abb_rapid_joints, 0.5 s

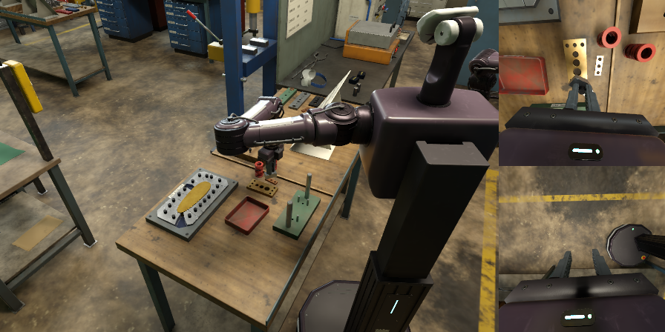R joints 133 57 -141 104 -82 13 60, 438 -392 1074, -7 -18 -98, -93 38 0, 40. L joints 97 104 -110 127 -80 -9 -12, 277 411 969, 0 -1 -100, 82 -57 0, 12. Torso joints 817. Base. Camera -747 413 1826, 77 6 -63, 7 -100 -2
T_ROB_R: MoveAbsJ [133.1,56.9,-140.6,104.3,-82.4,12.6,59.6], vmax, fine, tool0;
T_ROB_R: g_MoveTo 39.7;
T_ROB_L: MoveAbsJ [96.9,104.4,-110.3,127.4,-79.9,-9.3,-11.9], vmax, fine, tool0;
T_ROB_L: g_MoveTo 12.3;
Set_torso [816.7];
Set_base [0.0,0.0,0.0];

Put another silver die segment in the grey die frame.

T_ROB_R: MoveAbsJ [134.0,56.9,-140.2,104.2,-83.4,13.3,59.3], vmax, fine, tool0;
T_ROB_L: MoveAbsJ [80.4,112.0,-95.7,114.8,-75.0,-2.6,-44.6], vmax, fine, tool0;
T_ROB_L: g_MoveTo 0.3;
Set_torso [809.6];
Set_base [0.1,-0.1,0.0];
